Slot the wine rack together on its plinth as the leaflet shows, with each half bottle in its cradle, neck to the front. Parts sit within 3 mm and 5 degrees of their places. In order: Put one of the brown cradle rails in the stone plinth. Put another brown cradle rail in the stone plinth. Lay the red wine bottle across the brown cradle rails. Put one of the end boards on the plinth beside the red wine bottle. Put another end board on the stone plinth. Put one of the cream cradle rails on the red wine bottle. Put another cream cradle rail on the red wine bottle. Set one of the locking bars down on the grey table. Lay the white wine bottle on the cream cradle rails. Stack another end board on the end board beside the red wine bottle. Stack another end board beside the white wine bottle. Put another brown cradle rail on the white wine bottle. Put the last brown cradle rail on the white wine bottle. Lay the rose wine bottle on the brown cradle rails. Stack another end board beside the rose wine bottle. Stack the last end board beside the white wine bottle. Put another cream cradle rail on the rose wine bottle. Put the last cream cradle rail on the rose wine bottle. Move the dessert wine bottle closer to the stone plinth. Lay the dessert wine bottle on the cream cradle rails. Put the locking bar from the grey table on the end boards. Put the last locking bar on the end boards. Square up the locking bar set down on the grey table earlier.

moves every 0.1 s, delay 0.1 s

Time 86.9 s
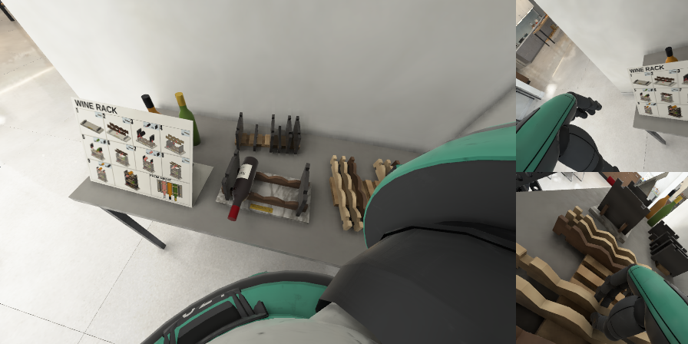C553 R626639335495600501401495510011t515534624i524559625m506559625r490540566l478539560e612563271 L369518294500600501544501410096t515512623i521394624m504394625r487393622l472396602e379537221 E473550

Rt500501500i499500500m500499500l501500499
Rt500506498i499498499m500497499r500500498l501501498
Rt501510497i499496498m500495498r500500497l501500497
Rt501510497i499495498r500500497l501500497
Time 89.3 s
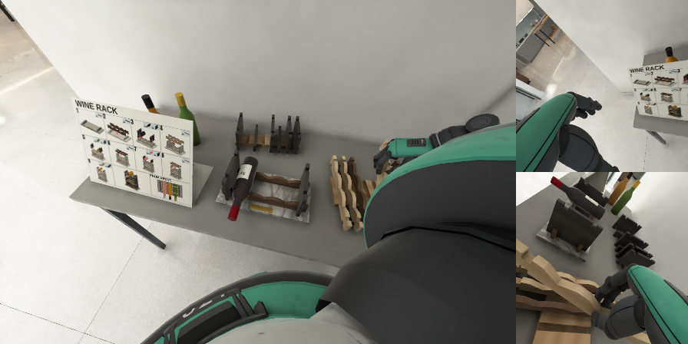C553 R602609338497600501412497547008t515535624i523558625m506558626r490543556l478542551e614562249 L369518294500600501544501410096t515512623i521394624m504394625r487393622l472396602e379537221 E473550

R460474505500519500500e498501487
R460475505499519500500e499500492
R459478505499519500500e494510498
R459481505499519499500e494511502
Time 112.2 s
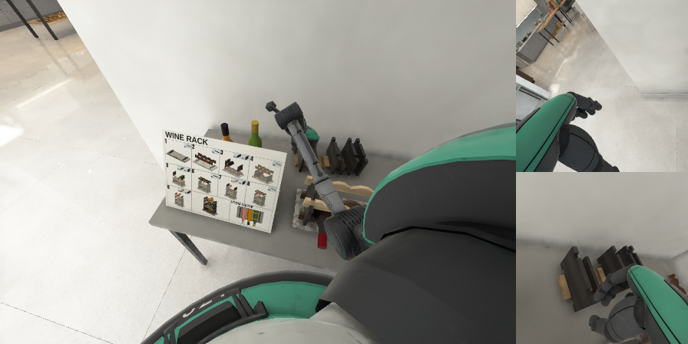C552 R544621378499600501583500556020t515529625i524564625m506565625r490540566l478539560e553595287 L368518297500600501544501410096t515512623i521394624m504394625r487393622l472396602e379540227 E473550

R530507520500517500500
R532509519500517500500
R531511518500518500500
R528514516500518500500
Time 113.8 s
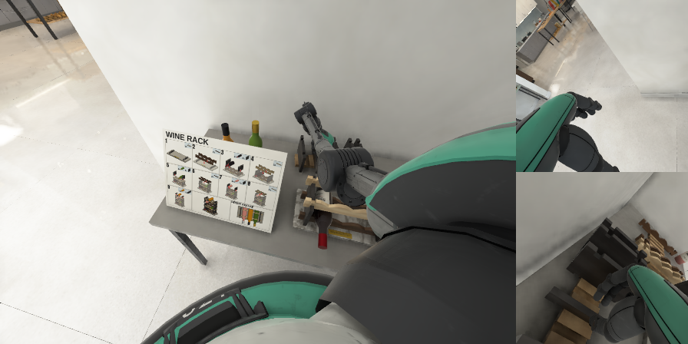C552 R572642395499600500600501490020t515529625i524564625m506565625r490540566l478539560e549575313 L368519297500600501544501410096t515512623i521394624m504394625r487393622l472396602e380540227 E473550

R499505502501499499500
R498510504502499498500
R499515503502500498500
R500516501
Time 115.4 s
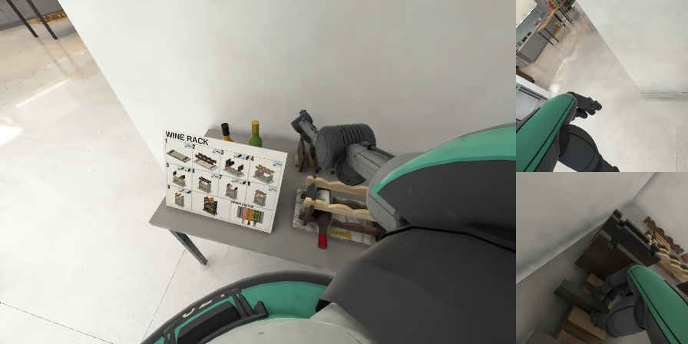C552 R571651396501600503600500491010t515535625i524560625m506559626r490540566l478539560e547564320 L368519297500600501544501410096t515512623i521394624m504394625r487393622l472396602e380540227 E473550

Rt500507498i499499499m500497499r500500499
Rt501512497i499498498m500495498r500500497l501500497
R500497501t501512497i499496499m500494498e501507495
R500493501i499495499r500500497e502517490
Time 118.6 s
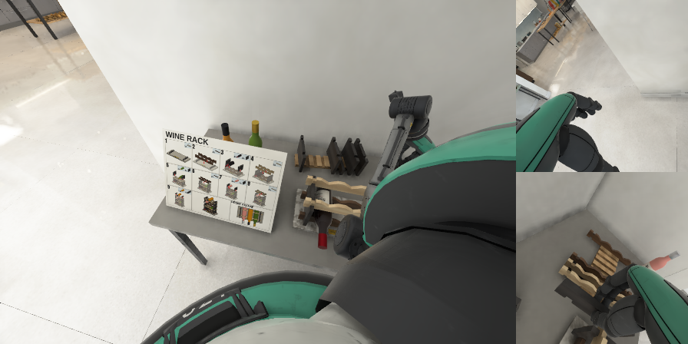C552 R619605343500600502599500486008t515536625i523559625m506558625r490543556l478541551e558598280 L368519297500600501544501410096t515512623i521394624m504394625r487393622l472396602e380539227 E473550

R538500460500501500500e514503479
R537501460e514502479
R538501460500501499500e513502481
R537505460e511502482
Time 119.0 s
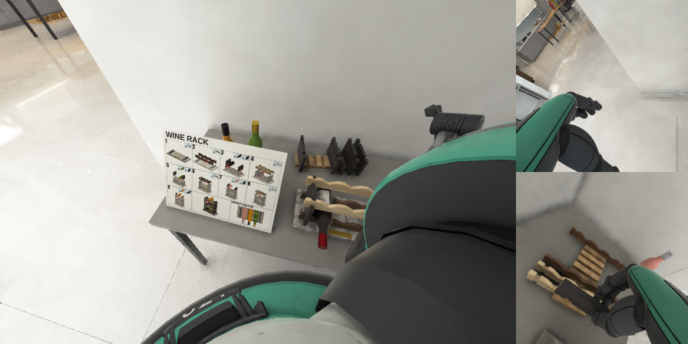C552 R635605326500600502599500485008t515536625i524559625m506559625r490543556l478541551e564599272 L368519297500600501544501410096t515512623i521394624m504394625r487393622l472396602e380540227 E473550

R536510461499502500500e509501482
R532513464e507500483
R521510477
hold
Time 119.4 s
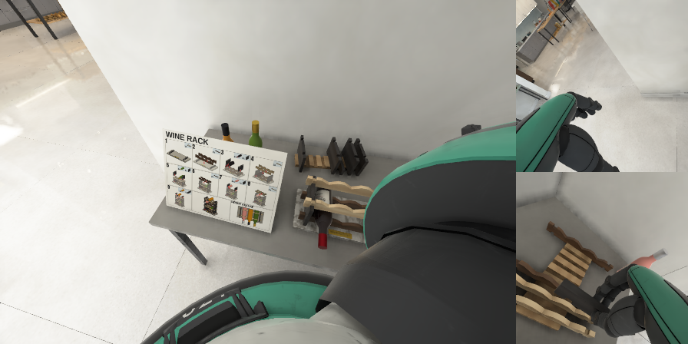C552 R649608310500600501599500483008t515536625i524559625m506559625r490543556l478541551e568599265 L368519297500600501544501410096t515512623i521394624m504394625r487393622l472396602e380540227 E473550

hold
hold
hold
hold
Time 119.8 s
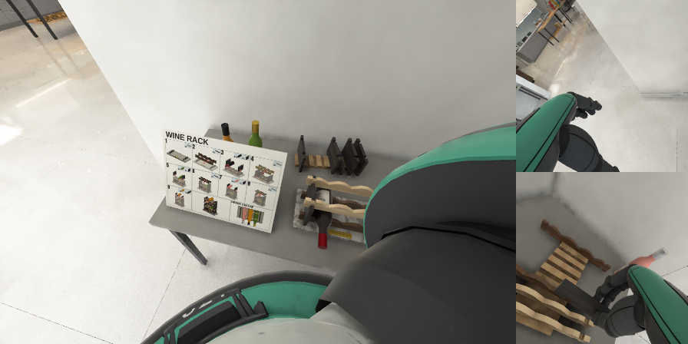C552 R651609307500600500599500483008t515536625i524559625m506559625r490543556l478541551e568599263 L368519297500600501544501410096t515512623i521394624m504394625r487393622l472396602e380540227 E473550

Rt501511497e510498486
R501500499e520495473
R501499498e526492467
Re526490468
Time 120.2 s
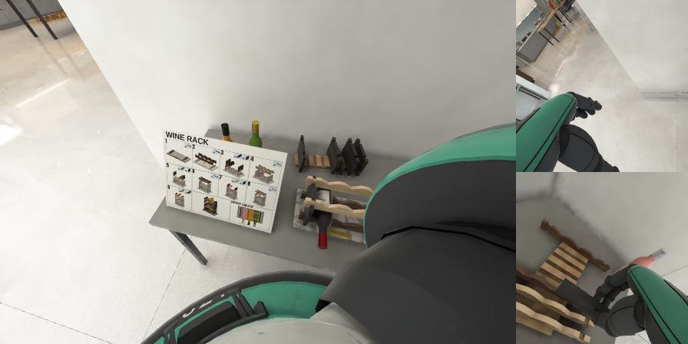C552 R651609308500600500599500483008t515536625i524559625m506559625r490543556l478541551e572599258 L368519297500600501544501410096t515512623i521394624m504394625r487393622l472396602e380540227 E473550

R500499499e527487470
R501499499500501500500e526484472
R501499499e526481474
Re526479475
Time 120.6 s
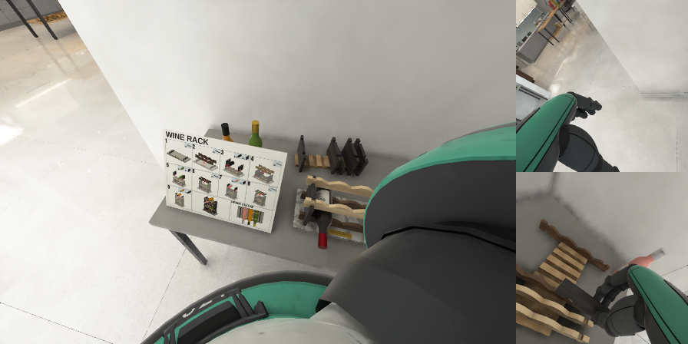C552 R651609308501600500599500483008t515536625i524559625m506559625r490543556l478541551e583593246 L368519297500600501544501410096t515512623i521394624m504394625r487393622l472396602e380540227 E473550

R501500499e521482480
R501499499e511490490
Re503497497
hold
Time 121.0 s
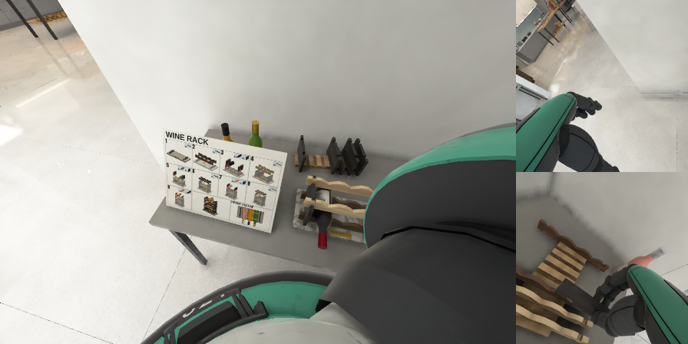C552 R651610308500600501599500483008t515536625i524559625m506559625r490543556l478541551e591586238 L368519297500600501544501410096t515512623i521394624m504394625r487393622l472396602e380540227 E473550

hold
R509511489
R519523479
R525533471500501500500
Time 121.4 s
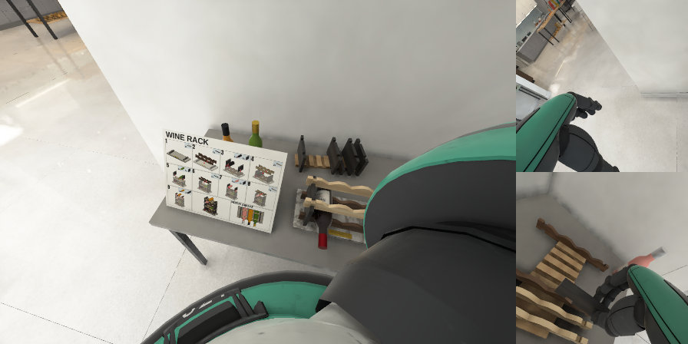C552 R654612305500600500599500483008t515536625i524559625m506559625r490543556l478541551e590586237 L368519297500600501544501410096t515512623i521394624m504394625r487393622l472396602e380540227 E473550

R527536469
R527540469500501499500e494499486
R526542471500502499500e496498489
R524544472
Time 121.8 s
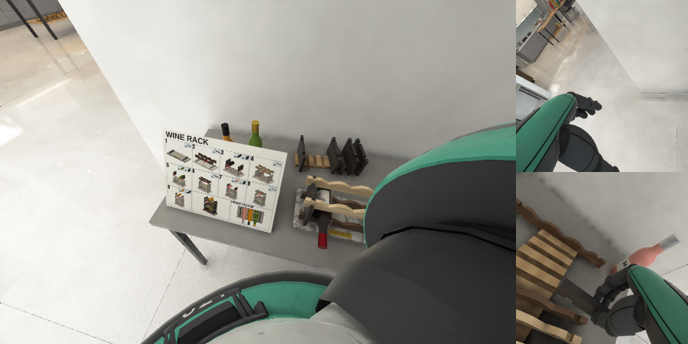C552 R665628293500600500598500482008t515536625i524559625m506559625r490543556l478541551e587586231 L368519297500600501544501410096t515512623i521394624m504394625r487393622l472396602e380539227 E473550

R522544474
R519540478
R514533483500501499500
R508526490
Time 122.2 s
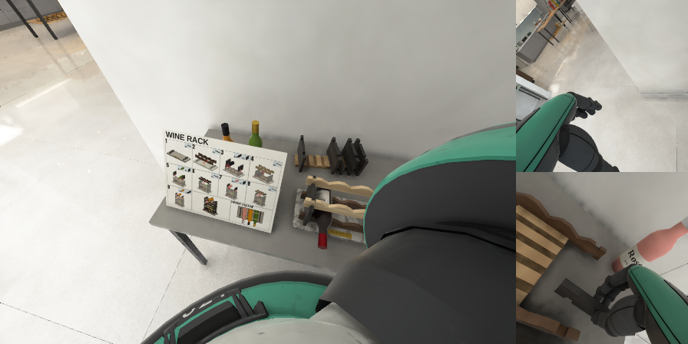C552 R674645282500600500598500480008t515536625i524559625m506559625r490543556l478541551e586587230 L368519297500600501544501410096t515512623i521394624m504394625r487393622l472396602e380540227 E473550

R503520496
R501514499
R500509500
R500508500m500496499
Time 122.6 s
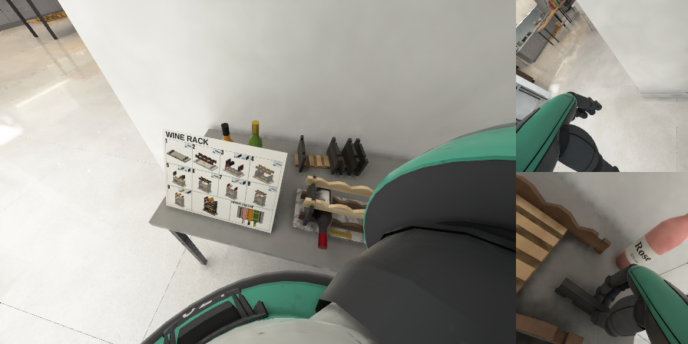C552 R675652281501600501598499480008t515536625i524559625m506558625r490543556l478541551e586588232 L368519297500600501544501410096t515512623i521394624m504394625r487393622l472396602e380540227 E473550

R500508500
R500507500
hold
hold
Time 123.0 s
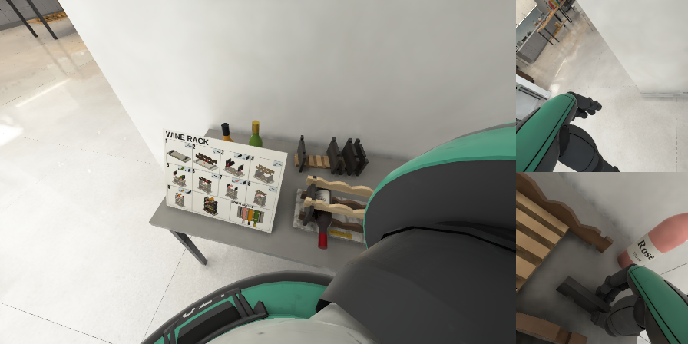C552 R676654281501600501598499480008t515536625i524559625m507559625r490543556l478541551e586588233 L368519297500600501544501410096t515512623i521394624m504394625r487393622l472396602e380540227 E473550

hold
Rt500505498i499498499m500498499
Rt500499500i500499500m500499500
Ri500501500m500501500
Rt500499500i500502500m500502500
Rt500499500i500503500m500503500
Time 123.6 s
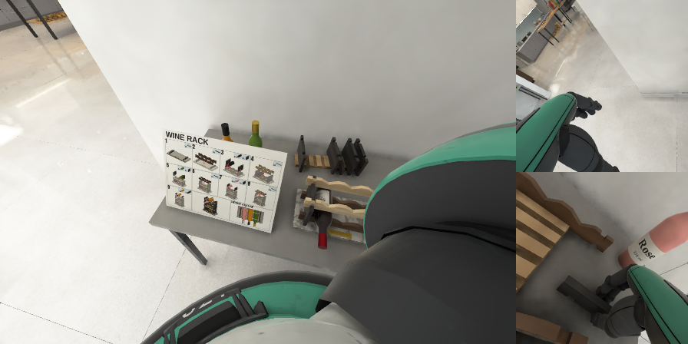C552 R675655281501600500598499480011t515534625i524560625m507559626r490543556l478541551e586588233 L368519297500600501544501410096t515512623i521394624m504394625r487393622l472396602e380540227 E473550

Rt500498500i500503500m500503500
Rt500493500i500506500m500505500r500498503l500500502
Rt500494499i500503500r500497504l500499503
Rt500497499r500498506l501498506
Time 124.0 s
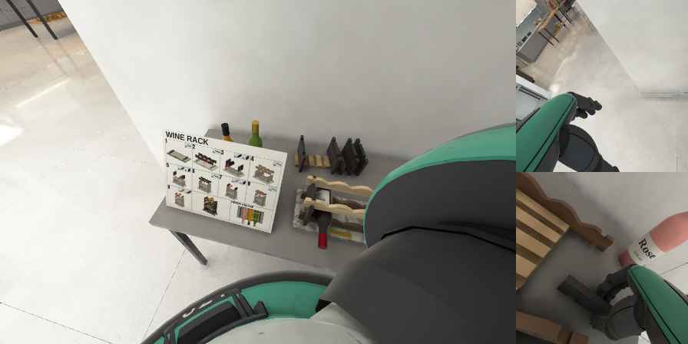C552 R675655281501600500598499480020t515530625i524565625m507564626r490541558l478541552e586588233 L368519297500600501544501410096t515512623i521394624m504394625r487393622l472396602e380540227 E473550

hold
R499491500l500500503
R498477502500499501500r500500502l500500502
R490468508502496502500t500494500i500506500m500505499r500500502l500500502
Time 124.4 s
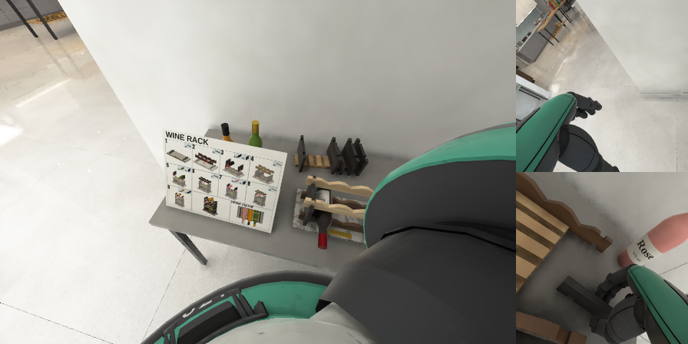C552 R675652281501600500598500480022t515528624i524565625m507566626r490540563l478540557e585588232 L368519297500600501544501410096t515512623i521394624m504394625r487393622l472396602e380540227 E473550

R477468517504491504500t500489500i500511500m500511499r500500502e496495484
R466472524505488506500t501484500i500515500m500515500r500500502e494496483
R461475528505486507500t501483500i500517500m500517500
R459477530506485508500t500482500i500517500m500517500
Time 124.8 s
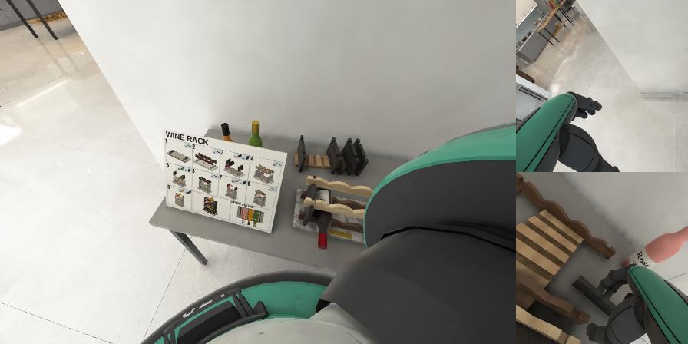C552 R664639289495600505600506493049t515515624i524579625m507579625r490540566l478540559e584586226 L368519297500600501544501410096t515512623i521394624m504394625r487393622l472396602e380539227 E473550

R459477531507485508500t500487500i500512500m500512500
R459477530507485508500
R460476530506485507500
R459477530506485507500e502498499
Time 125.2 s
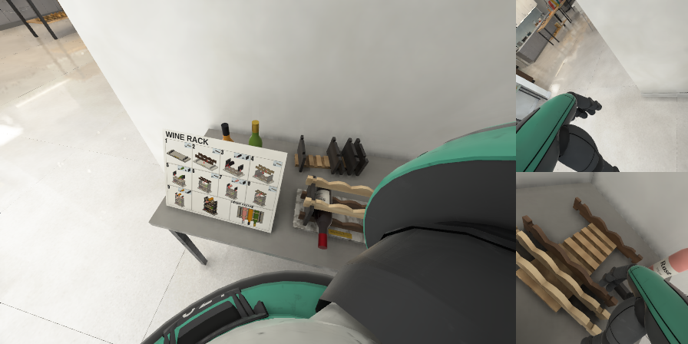C552 R647630301483598512598515515080t515499624i524594625m507594625r490540566l479540559e581586223 L368519297500600501544501410096t515512623i521394624m504394625r487393622l472396602e380539227 E473550

R459477531506485508500
R459477531506485508500
R460476532507485508500
R460477532507485507500
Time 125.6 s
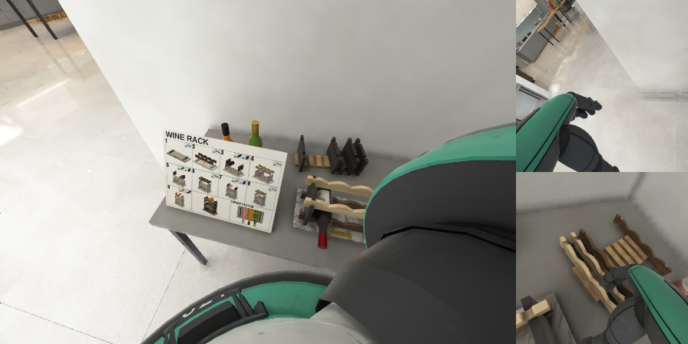C552 R629620314471595515590522537080t515499624i524594625m507594625r490540566l479540559e582586224 L368519297500600501544501410096t515512623i521394624m504394625r487393622l472396602e380539227 E473550

R459477531507485507500
R459477531506485508500
R459478531506485508500
R459482532507485507500e508503519
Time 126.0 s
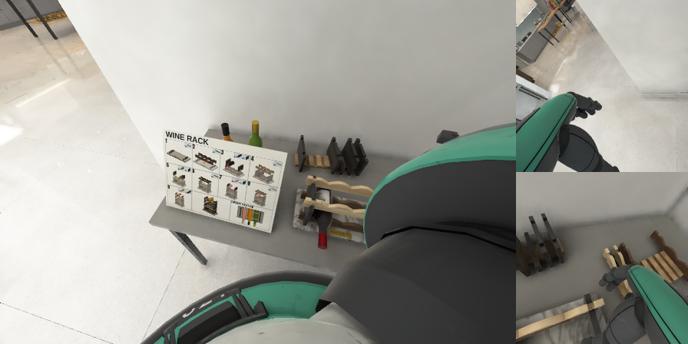C552 R612611327459590515578526557080t515499624i524594625m507594625r490540566l479540559e584587229 L368519297500600501544501410096t515512623i521394624m504394625r487393622l472396602e380539227 E473550

R458486533507485507500e506503520
R457491533506485508500e504505523
R456496534506485508500e501506525
R456503534507485507500
